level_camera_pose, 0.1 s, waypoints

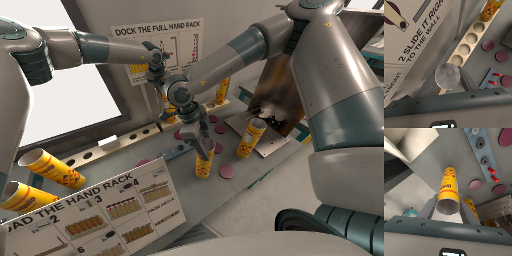R 59 419 273, 37 93 -10, 26 0 97, 62. L -133 413 628, 10 94 32, 95 0 -32, 62. Base. Camera 624, 0 73 68, 100 0 0
R515605318537593490526500597062 L467603407510594532595500468062 B500500500

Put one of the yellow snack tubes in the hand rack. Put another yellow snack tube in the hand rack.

R515601319536593490526500597052 L467603407511594532595500467082
